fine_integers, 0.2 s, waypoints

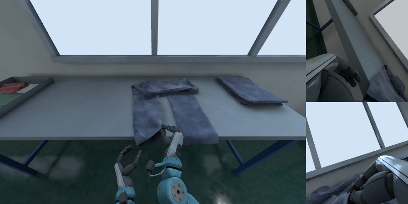R 477 -49 81, 88 40 -26, 48 -78 41, 0, tips 14 40 125, 22 48 125, 2 49 125. L 411 85 -1, 88 -47 4, -46 -85 26, 41, tips 15 -19 124, 21 -75 126, 4 -75 126. Base. Head 0 40. Camera 199 0 465, 77 0 -64, 0 -100 0
47740,-4940,8092,22634,10440,19103,0,1351,4011,12498,2190,4781,12488,177,4900,12524,41050,8473,-61,18654,-2122,18093,4135,1506,-1881,12416,2127,-7500,12571,419,-7532,12564,0,0,0,-4,6985

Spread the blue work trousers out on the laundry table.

47711,-4939,8068,22596,10514,19014,39,1911,7162,11053,1791,2783,11479,470,3938,11986,41811,7620,-1404,17236,874,16798,4082,1518,-1870,12417,2122,-7463,12568,422,-7489,12558,1,-3,-1,98,6985
